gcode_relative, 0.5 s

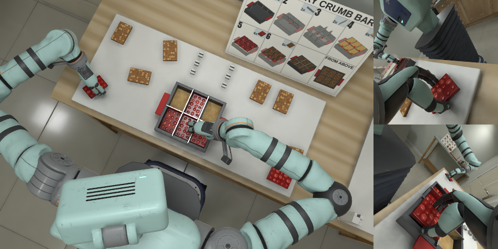R 347 -54 71, -1 0 -100, -1 100 0, 47, tips 13 8 104, 18 68 105, 3 68 105. L 355 352 26, 0 0 -100, 42 91 0, 49, tips 13 -9 104, 18 -71 105, 3 -70 105. Base. Camera 181 -77 1112, 16 7 -98, 41 -91 0

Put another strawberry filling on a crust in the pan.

T1 G91 G1 X0.0 Y-2.6 Z10.3 A0.0 B0.0 C0.0 S67.3
T1 M100 (thumb) -0.2 -12.1 0.1
T1 M100 (index) 0.1 12.7 0.1
T1 M100 (middle) -0.1 13.0 0.1
T2 G91 G1 X9.8 Y-36.6 Z44.3 A-0.3 B0.1 C2.9 S30.6
T2 M100 (thumb) 1.1 -12.5 -1.9
T2 M100 (index) 0.0 7.7 -1.0
T2 M100 (middle) 0.5 3.1 -0.8
